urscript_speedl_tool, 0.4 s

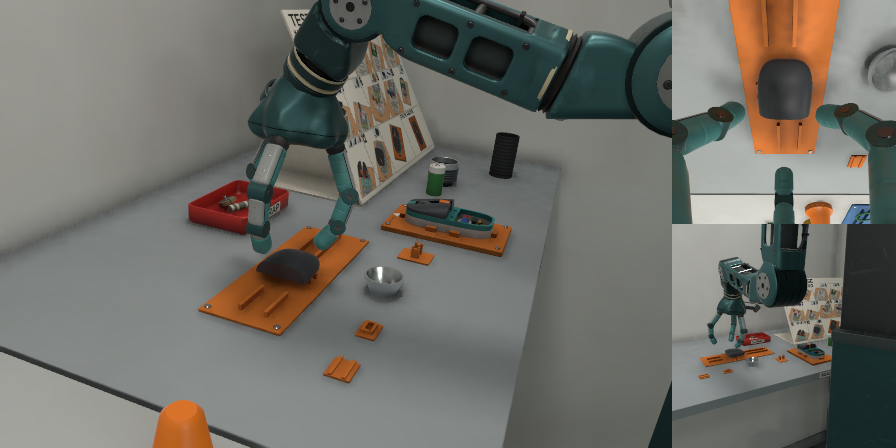R -34 243 570, -7 98 -16, 61 -8 -79, 72, tips 0 -46 153, 34 20 154, -40 23 153. Base. Camera 307, 3 38 93, 100 -8 0

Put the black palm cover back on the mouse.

speedl(in_tool([-0.002, 0.000, 0.009, 0.00, 0.00, -0.01]), a=5)
rq_move(131)
set_thumb([0.000, 0.000, 0.000])
set_index([0.000, 0.000, 0.000])
set_middle([0.000, 0.000, 0.000])
set_base([0.000, 0.000, 0.000])
